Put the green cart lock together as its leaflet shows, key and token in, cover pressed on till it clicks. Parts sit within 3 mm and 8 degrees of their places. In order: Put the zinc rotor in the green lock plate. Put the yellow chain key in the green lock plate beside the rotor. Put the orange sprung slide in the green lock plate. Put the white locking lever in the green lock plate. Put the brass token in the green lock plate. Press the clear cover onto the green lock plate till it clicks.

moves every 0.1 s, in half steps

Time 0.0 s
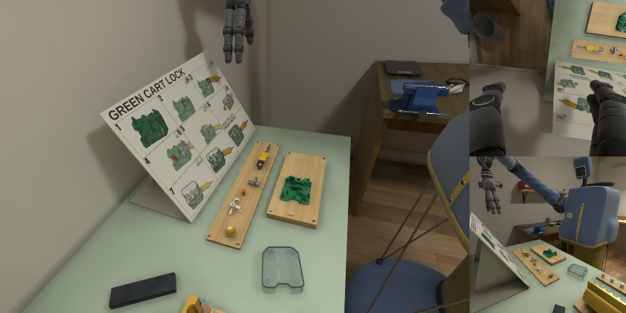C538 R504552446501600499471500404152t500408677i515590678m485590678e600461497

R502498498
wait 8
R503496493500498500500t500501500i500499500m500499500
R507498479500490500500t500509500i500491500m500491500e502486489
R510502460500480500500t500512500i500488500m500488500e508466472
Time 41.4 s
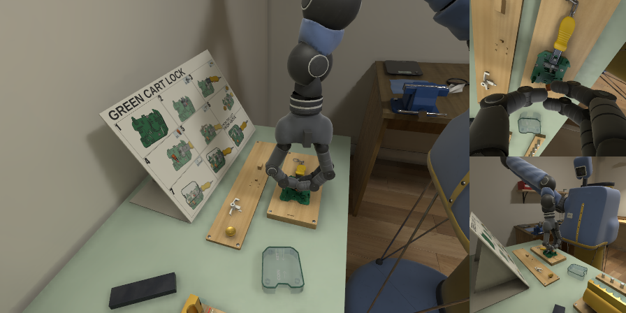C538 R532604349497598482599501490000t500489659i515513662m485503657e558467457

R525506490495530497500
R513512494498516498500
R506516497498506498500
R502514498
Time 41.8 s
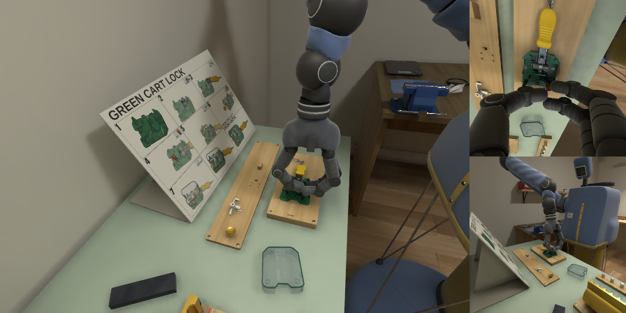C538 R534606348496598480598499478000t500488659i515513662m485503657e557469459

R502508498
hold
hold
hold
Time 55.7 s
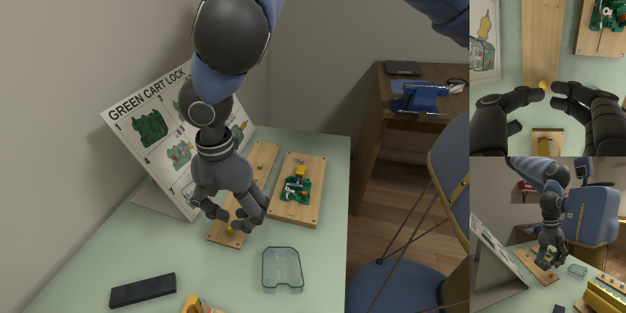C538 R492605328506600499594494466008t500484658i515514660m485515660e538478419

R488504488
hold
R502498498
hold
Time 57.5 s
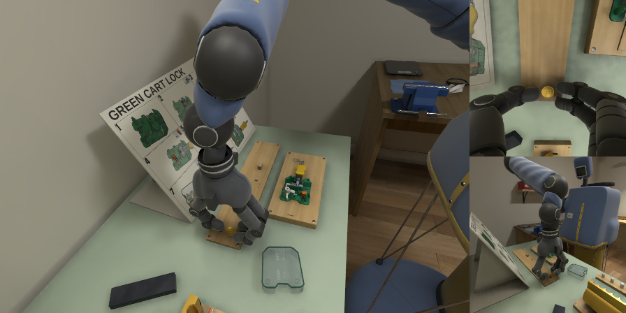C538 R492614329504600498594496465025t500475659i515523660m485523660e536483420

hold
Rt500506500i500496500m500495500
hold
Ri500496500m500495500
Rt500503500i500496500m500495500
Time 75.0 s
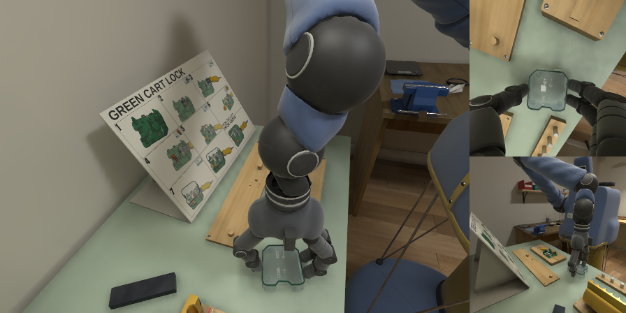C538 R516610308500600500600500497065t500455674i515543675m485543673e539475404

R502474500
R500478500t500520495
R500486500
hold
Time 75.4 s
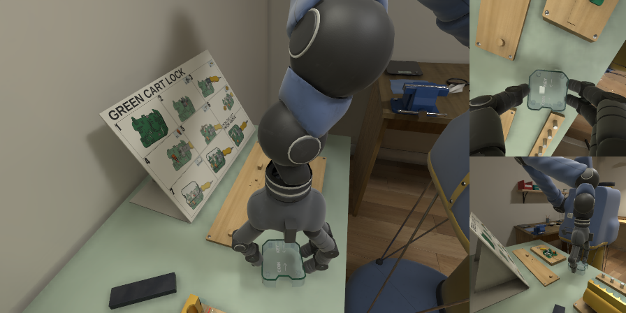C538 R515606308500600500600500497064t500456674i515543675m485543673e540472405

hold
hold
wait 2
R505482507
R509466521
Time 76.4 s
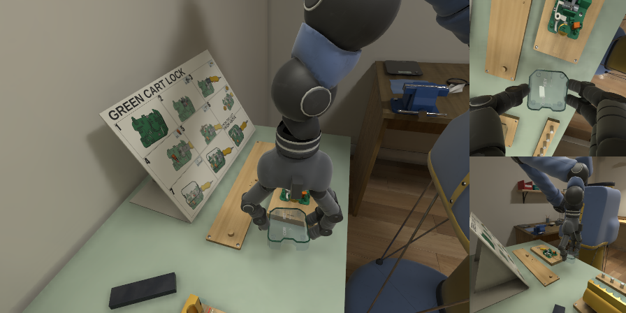C538 R521598324499600501599501488064t500456674i515543675m485543673e546466420

R536498598504520499500e524494585
R535500594504520499500e525498583
R531498582504518499500e523498571
R527500569504514499500e521498559
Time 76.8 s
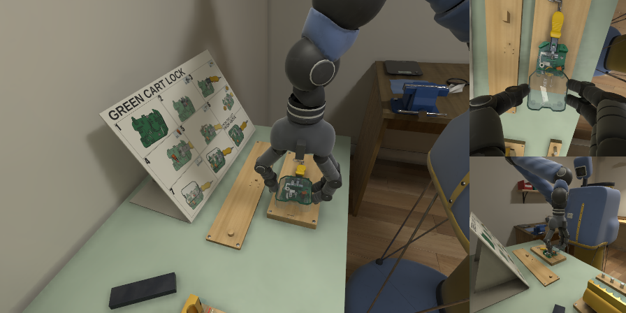C538 R528598345499600503596502473064t500456674i515543675m485543673e551465439

R521504555504508499500e516502548
R517508542502504498500e510506537
R510510525e504508524
R506512511
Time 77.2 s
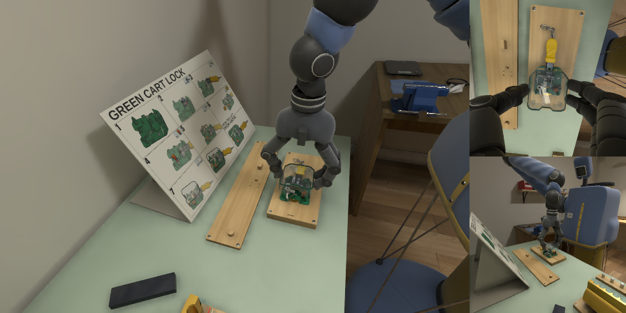C538 R531600355499600503595502469064t500456674i515543675m485543673e554465447

R502506502502500500500
R502500498
R502498498
hold
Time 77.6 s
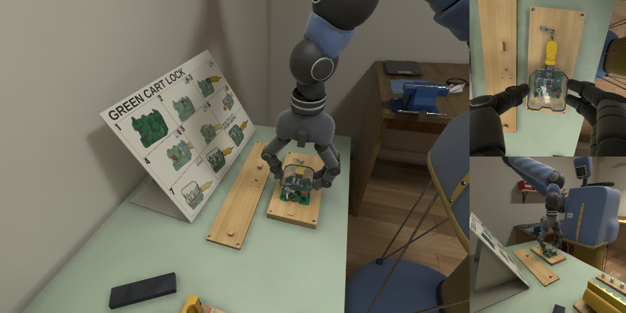C538 R532601356500600504595502469064t500456674i515543675m485543673e554466447

hold
hold
R502502498
R502506498502500500500
R502510498
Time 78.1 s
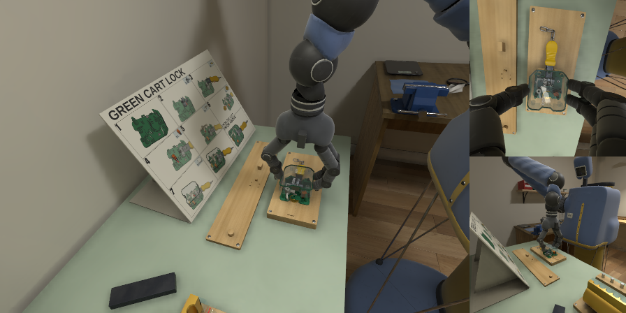C538 R532602356500600505595502469064t500456674i515543675m485543673e553466447

R502510498
R502510498
R502510498
R502510498
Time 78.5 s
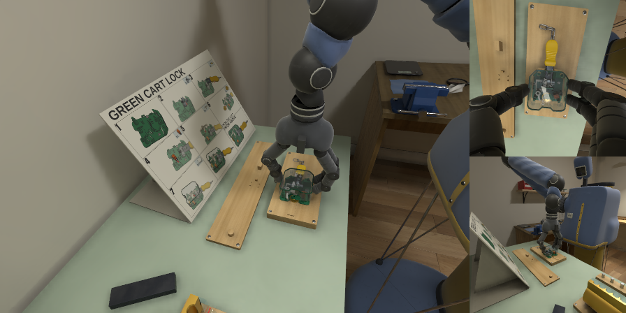C538 R532605356500600505595502469064t500456674i515543675m485543673e552468446

R502508498
R502506498
hold
R500502498
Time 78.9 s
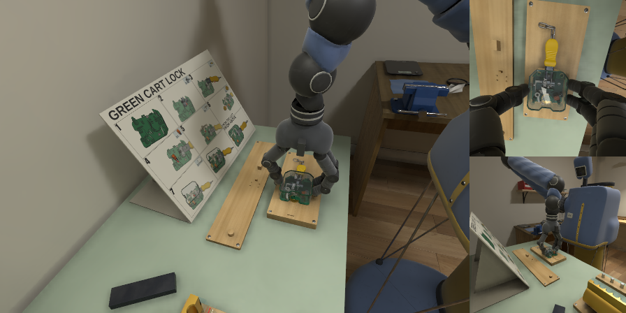C538 R532606356500600505595502469064t500456674i515543674m485543673e551469446

hold
R502504500
hold
R502506498
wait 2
R502502498
R502496498
R502494498
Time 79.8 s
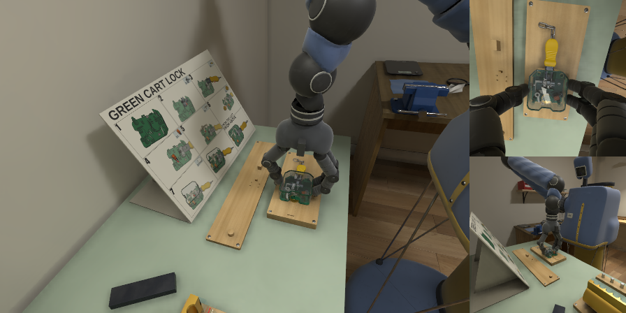C538 R532606356500600505595502469064t500456674i515543674m485543673e551469446

R502492498
hold
hold
hold
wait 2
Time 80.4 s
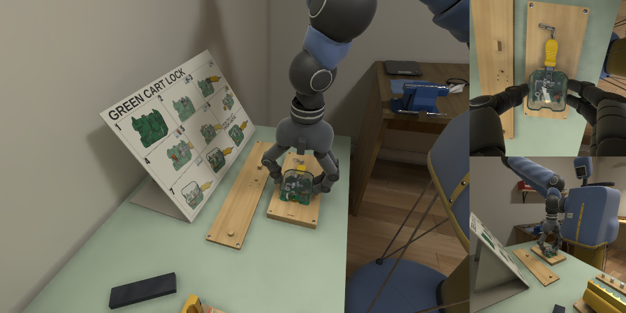C538 R532605356500600505595502469064t500456674i515543674m485543673e551469446

R501502496
R501504496
R499504496
R499502496
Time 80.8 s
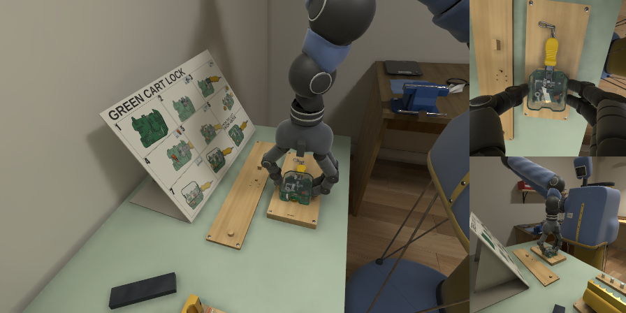C538 R531606355500600505595502469064t500456674i515543674m485543673e550469446

R502502498
R502500500
R502500500
R504500497i500486498m500483496
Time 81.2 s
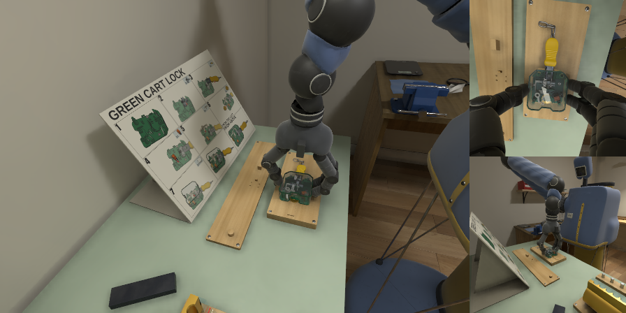C538 R532607356500600505595502469064t500456674i515543674m485543673e550470446

R504502497
R502502498
hold
hold
R502502498
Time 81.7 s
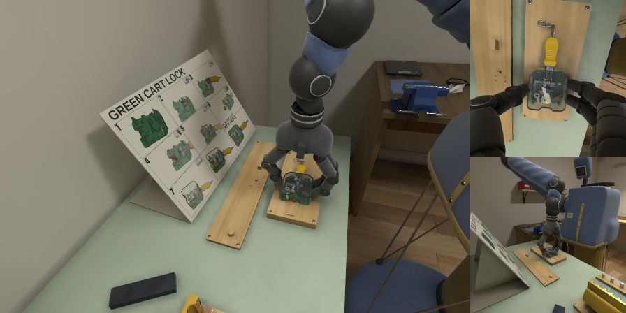C538 R532607356500600505595502469064t500456674i515543674m485543673e550470446

R502506498
R502508498
R502512498
R502514498
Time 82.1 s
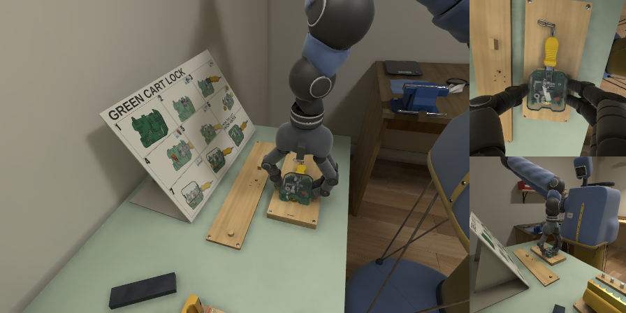C538 R532608355500600505595502469064t500455674i515542674m485543673e549471446

Ri500485498m500485498e495506497
hold
hold
R502506498
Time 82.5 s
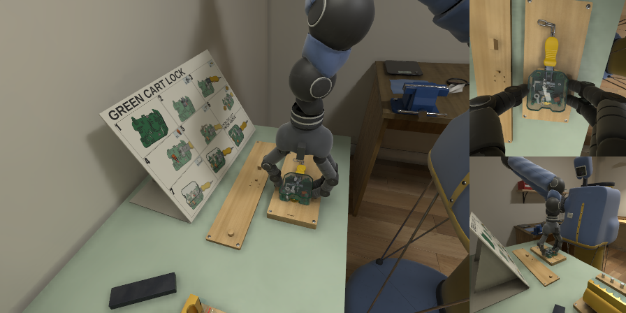C538 R532608355500600505595502469064t500455673i515542674m485543672e550470445

R502500498
R502496498
R502492498
R502492498
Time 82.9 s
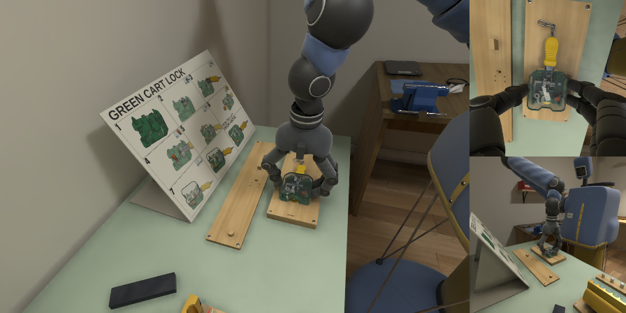C538 R532608355500600505595501469065t500455673i515543675m485543673e550470446

R502492498
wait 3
R502494498t500511499i500492499m500492499
R502496498t500501500i500499500m500499500
R502498498t500499503i500501503m500501503
R502496498t500498502i500503503m500503504
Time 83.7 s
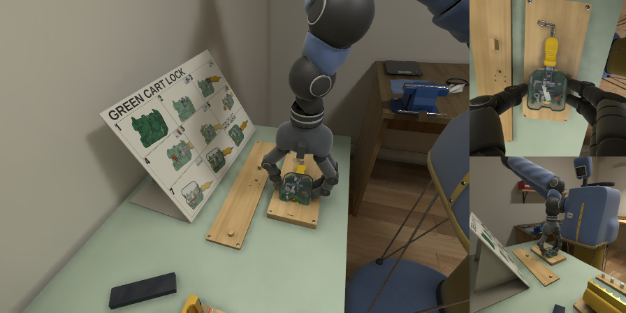C538 R532607355500600505595502469069t500453675i515544676m485545675e550470446

R502486498t500497502i500504503m500504504
R502474498t500492501i500508501m500508502
R502454498t500489500i500510500m500510501
R502436498t500492500e532464507
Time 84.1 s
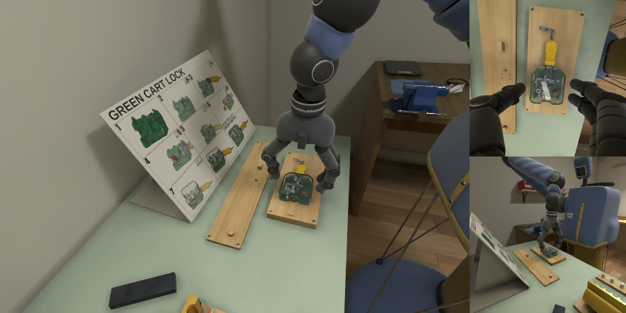C538 R532600356500600505595502469086t500444677i515553678m485553678e553467447

R501418496e542452508
R501408496e546452507
R501414496t500499500e542458508
R501430496i500501500e533468505
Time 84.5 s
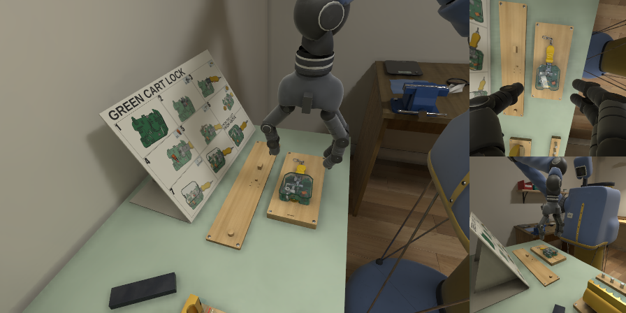C538 R532581355499600505595502469091t500442677i515556678m485556678e563456448

R501450496
R501468496
R499484496
hold
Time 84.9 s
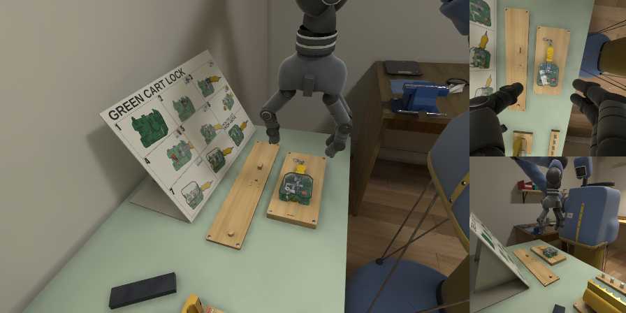C538 R532575355500600505595502469091t500442677i515556678m485556678e567452449

R502500498
hold
hold
hold
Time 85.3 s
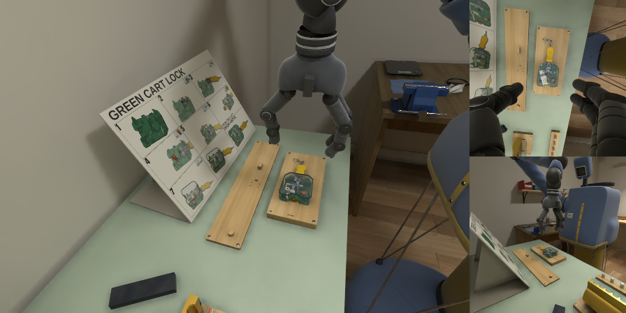C538 R532575355500600505595502469091t500442676i515556678m485556678e567452449

hold
hold
hold
hold
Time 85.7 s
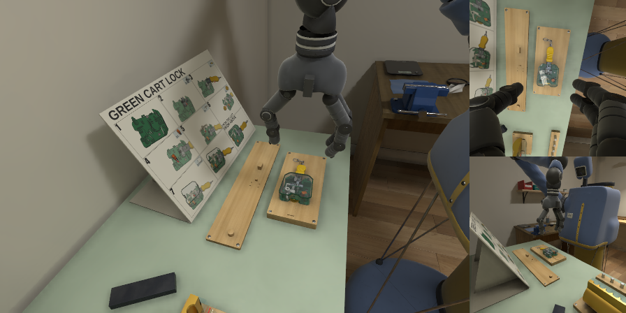C538 R532576355500600505595502469091t500442677i515556678m485556678e567452449

done
